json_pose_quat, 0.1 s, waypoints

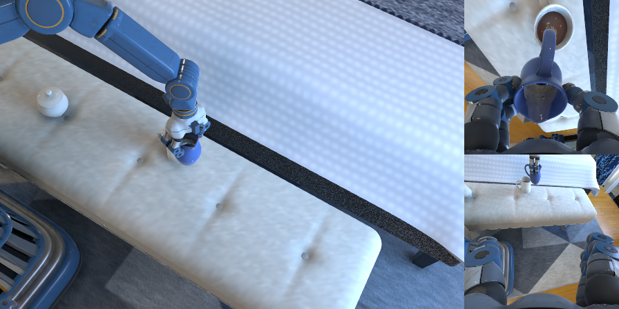R 409 -34 793, 23 76 -61, 97 -20 12, 115, tips 0 -72 116, 15 70 117, -15 70 117. L 489 510 634, 8 -6 -100, 32 95 -3, 49, tips 0 37 116, 16 -35 117, -15 -35 117. Camera 848 -15 1667, -20 46 -87, 86 51 7
{"right": {"position": [0.409, -0.034, 0.793], "rotation": [0.237, -0.676, -0.589, -0.375], "gripper": 0.115, "thumb": [0.000, -0.072, 0.116], "index": [0.015, 0.070, 0.117], "middle": [-0.015, 0.070, 0.117]}, "left": {"position": [0.489, 0.510, 0.634], "rotation": [0.043, 0.161, 0.986, -0.021], "gripper": 0.049, "thumb": [0.000, 0.037, 0.116], "index": [0.016, -0.035, 0.117], "middle": [-0.015, -0.035, 0.117]}}

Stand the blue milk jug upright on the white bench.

{"left": {"position": [0.530, 0.455, 0.592], "rotation": [0.033, 0.067, 0.997, -0.008], "gripper": 0.035, "thumb": [0.000, 0.024, 0.112], "index": [0.011, -0.025, 0.114], "middle": [-0.010, -0.024, 0.114]}}
